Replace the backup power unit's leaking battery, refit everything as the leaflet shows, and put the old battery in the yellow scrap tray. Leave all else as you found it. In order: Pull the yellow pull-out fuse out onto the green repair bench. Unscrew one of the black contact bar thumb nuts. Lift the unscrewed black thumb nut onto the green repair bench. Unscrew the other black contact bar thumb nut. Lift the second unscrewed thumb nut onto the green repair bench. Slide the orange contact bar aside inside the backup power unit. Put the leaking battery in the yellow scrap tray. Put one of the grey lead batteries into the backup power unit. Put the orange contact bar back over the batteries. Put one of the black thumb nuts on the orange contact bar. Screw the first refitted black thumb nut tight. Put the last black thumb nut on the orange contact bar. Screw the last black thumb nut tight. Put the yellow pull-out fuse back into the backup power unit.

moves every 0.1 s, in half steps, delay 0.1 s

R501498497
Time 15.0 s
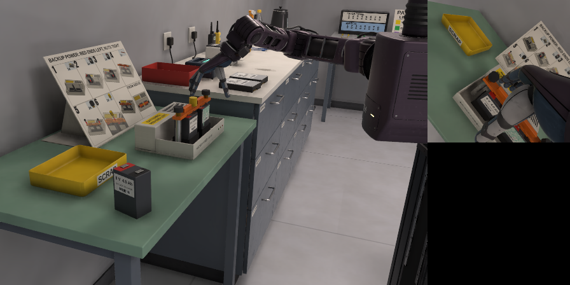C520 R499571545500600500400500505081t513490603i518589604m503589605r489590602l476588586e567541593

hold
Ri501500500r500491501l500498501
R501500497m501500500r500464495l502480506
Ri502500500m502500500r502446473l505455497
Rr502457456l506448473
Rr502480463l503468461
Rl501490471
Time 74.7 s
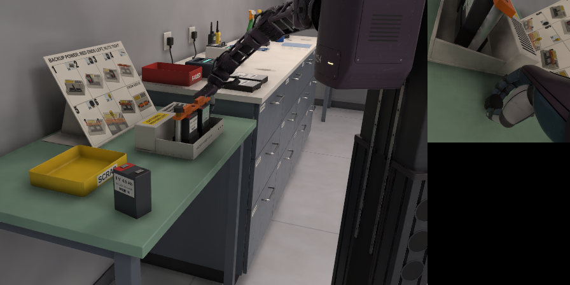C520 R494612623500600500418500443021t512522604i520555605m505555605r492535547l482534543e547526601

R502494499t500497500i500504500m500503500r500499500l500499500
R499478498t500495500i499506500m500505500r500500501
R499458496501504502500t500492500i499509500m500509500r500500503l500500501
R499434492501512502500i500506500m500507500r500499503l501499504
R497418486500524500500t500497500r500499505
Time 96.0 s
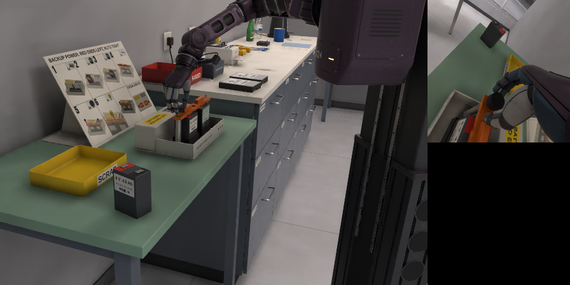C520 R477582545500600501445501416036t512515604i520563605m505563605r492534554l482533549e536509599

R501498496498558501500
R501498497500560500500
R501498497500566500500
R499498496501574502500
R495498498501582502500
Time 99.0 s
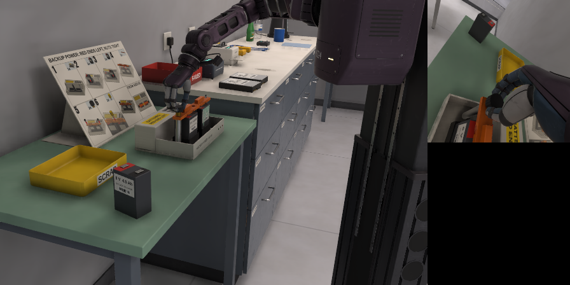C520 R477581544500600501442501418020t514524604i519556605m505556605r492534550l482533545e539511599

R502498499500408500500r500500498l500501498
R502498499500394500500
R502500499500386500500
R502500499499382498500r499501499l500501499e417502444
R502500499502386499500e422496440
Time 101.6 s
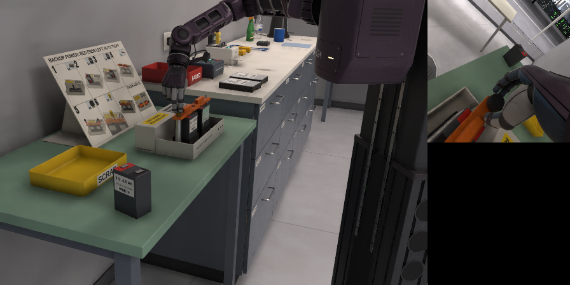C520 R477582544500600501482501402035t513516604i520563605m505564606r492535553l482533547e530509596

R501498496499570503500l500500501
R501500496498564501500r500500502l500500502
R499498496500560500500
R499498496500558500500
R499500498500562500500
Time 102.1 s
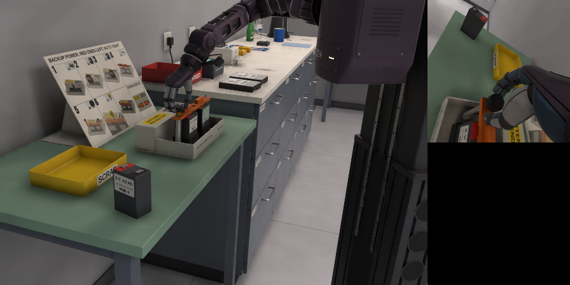C520 R477581544500600501426501433035t513516604i520563605m505564606r492534555l482533550e539510600

R499500498500570500500
R497498499501580502500
R497498497501590502500
R499500496501594502500
R499500496500586500500
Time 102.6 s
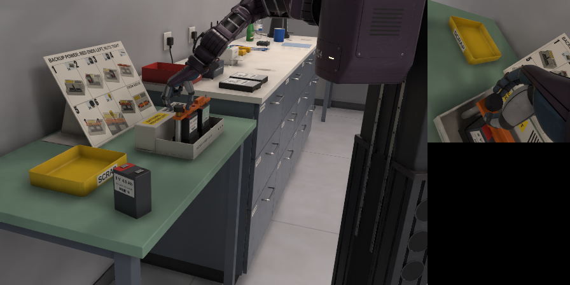C520 R477581544500600500400501494035t513516604i520563605m505564606r492534556l482533550e534510598

R499500498500570500500
R501498497502542499500e462498477
R502500499502516499500e484494491
hold
hold
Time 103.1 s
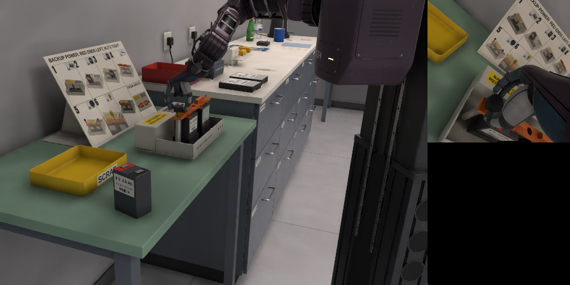C520 R477581544500600500410500543035t513516604i520563605m505564606r492534556l482533550e523511591

Rt500503500i500497500m500496499
R501498497500498500500t500504500i500496500m500494499
R501498497500496500500i500496500m500495500
R501498497500496500500t500503500i500496500m500496500
R501500497500494500500t500503500i500496500m500496500
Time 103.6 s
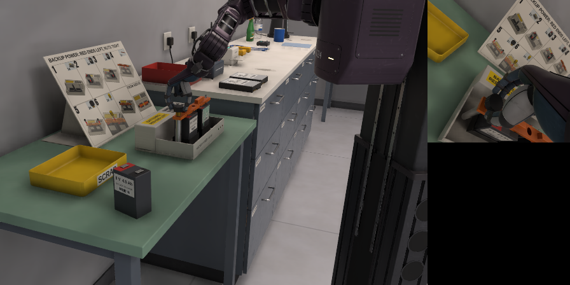C520 R477581544500600500409500542028t513519604i520559605m505559605r492534556l482533550e523511592

R501500497500486500500i500496500m500498500
R501500497500460500500t500503500i500496500m500501500
R503500497500432500500t500504499i499498499m500497499
R504500499500410500500t501514496i499494498m500492497r500500498l500500498
R504498499500400500500t501523492i498489496m499487495
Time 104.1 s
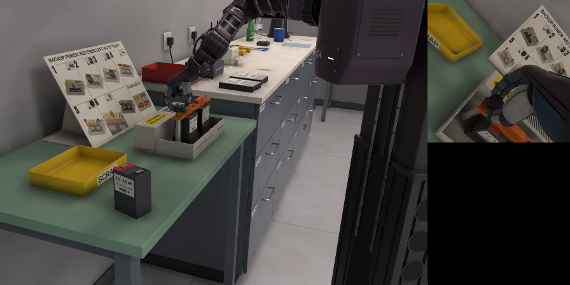C520 R477581544501600500401501515024t513521604i520556605m505558605r492534556l482533550e530511595

R504498499500406500500t501523492i498488497m499486495r500500497l501500498
R502498499498416501500i498487496m499485494l501501498
R502498499498426501500m500485494r500500498
R502500499498432501500t500522492r500500498l500500498
R502500499500432500500r500500498l500500498
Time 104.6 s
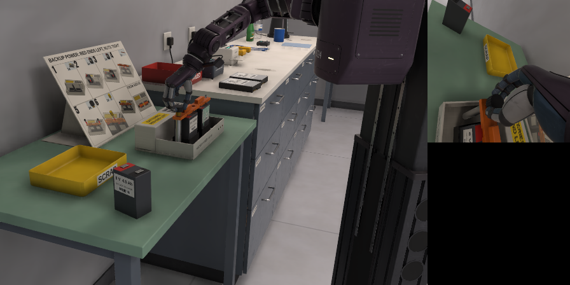C520 R477581544501600501421501439020t514524604i519556605m504556605r492534552l483534547e539510600

R502500499500430500500
R502500499500420500500r500500498l500500498
R502500499500410500500
R502500499500396500500
R502500499500386500500t499522492r500501498l500501499
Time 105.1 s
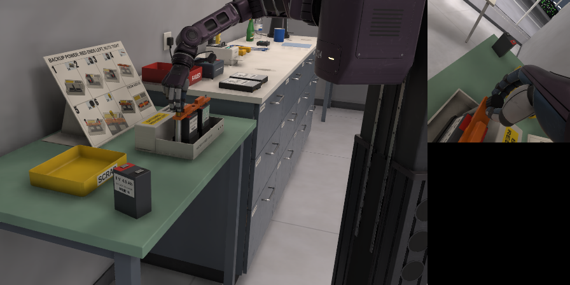C520 R477581544500600501478501402020t514524604i519555605m505556605r492534549l482533544e532510597

R499500498499382498500
R499500498499386498500e422502440
R499500498500402500500e431488441
R501500496501422502500
R501500496503452501500
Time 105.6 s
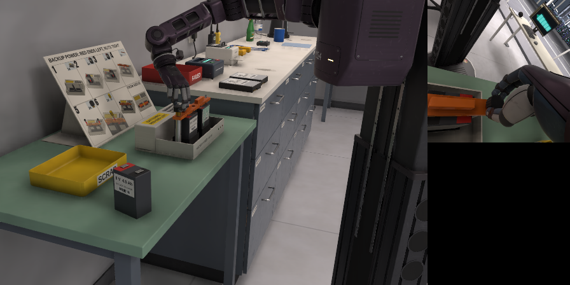C520 R477581544500600499570499429020t513523604i519554605m505556605r492535548l482534543e513511584

hold
Rt498524491i499490497m500488495r500501499l500501499
R501500497
R501498497500500500500
hold
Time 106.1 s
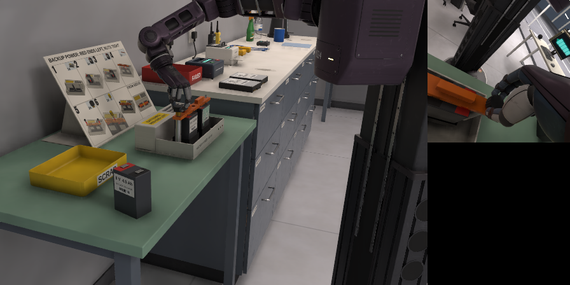C520 R477581544500600499583500445020t514523604i519554605m505556605r492536547l482535542e509508579

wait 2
Rt498522492
R501500497503504501500t499511497i500495499m500494498
R501498497503512501500t500499500i500501500m500501500
R501498497501536502500t500498500i500503500m500502500e515496520
R501500497500562500500t500496500i499505500m500504500e533496535
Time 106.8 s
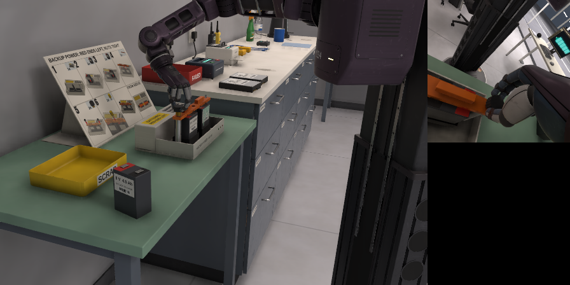C520 R477581544500600500581500442022t513522604i520555605m505557605r492536547l482535542e509508580

R502500499500586500500t500494500i500507500m500506500r500500501l500499502
R502500499500600500500t500495500i500506500r500499503
R503498501501608502500t500497500r500497504l501498505
R504498501501610502500i500501500r500498505l500499503
R504498499500606500500r500500504
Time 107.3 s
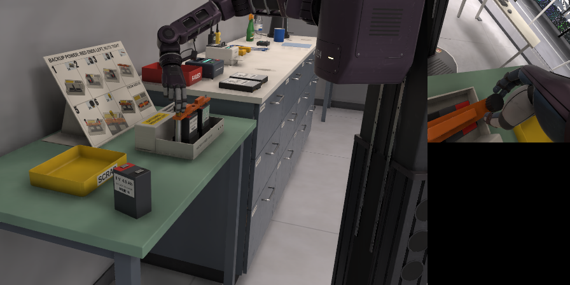C520 R476581544500600501518501402035t513515604i520563605m505563605r492535550l482534545e523508592

R503500497498596501500r500500502l500500501
R501500496499582503500r500500502l500500501
R500500494499570503500l500500501e538514517
R500498494498562501500r500500502l500499503
R501498497500558500500
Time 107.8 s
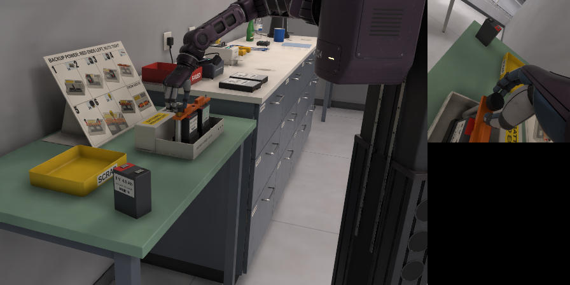C520 R477582544500600501440501420036t513515604i520563605m505563605r492534554l482533548e538510599

R502496499500562500500
R499498498500566500500
R499498498500572500500
R499500496500582500500
R497498497501592502500
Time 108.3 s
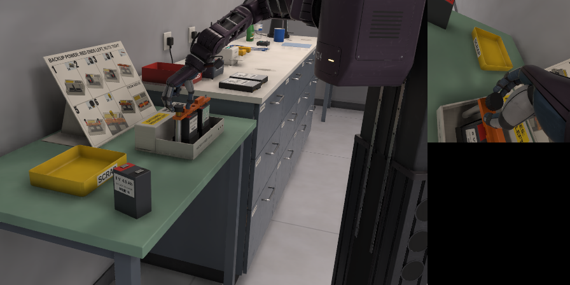C520 R477581545501600501406501466036t513515604i520563605m505563605r492534555l482532550e539511600

R497498497501596502500
R497498497501582502500
R499500496502564499500
R501500497502536499500
hold
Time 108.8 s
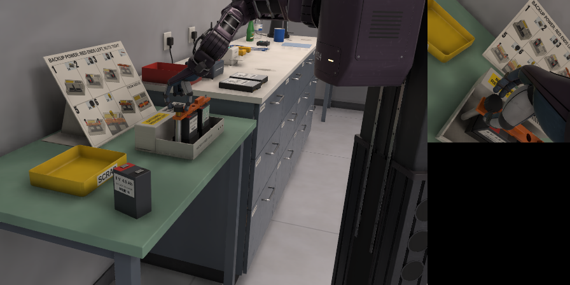C520 R477581544500600500408500538036t513515604i520563605m505563605r492534555l482532550e525512593

hold
R502500499t500505500i500496500m500495500
R500500500500498500500
R499500498500496500500i500496500m500495500
R499500498500496500500t500503500i500496500m500495500
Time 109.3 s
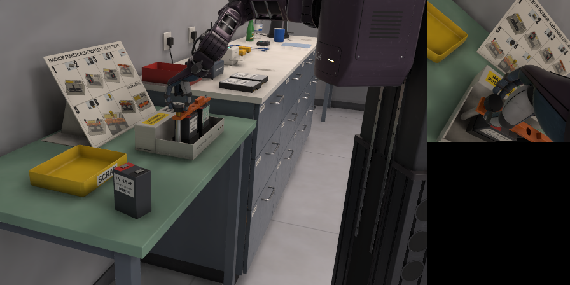C520 R477581545500600500409500543029t513518604i520560605m505560605r492534555l482532550e524512592

R501498497500494500500t500503500i500496500m500495500
R501498497500486500500t500499500i500496500m500495500
R501498497500460500500i500496500m500499499e533492520
R504500499500432500500t500509498i500497499m500496498r500500499l501500499
R506500498500412500500t501521495i499493498m500492497r500500498l501500498
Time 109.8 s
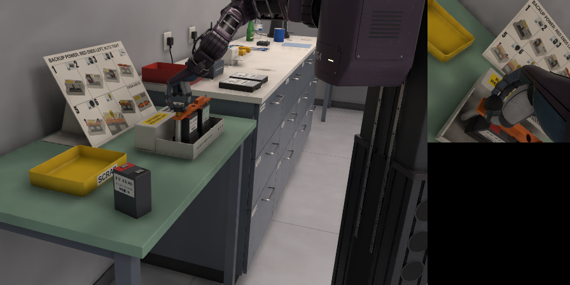C520 R476581544500600500404500528024t513518604i520556605m505555606r492534555l482532550e527511594

R506500498500402500500t502527491i498488496m500487495r500500497
R504498499500408500500t502524491i498486495m500487494l501500498
R504500499500416500500t501522492m500485493r500500498l501500498
R503500497498426501500r500500498
R506500498497430499500r500500498l500500498
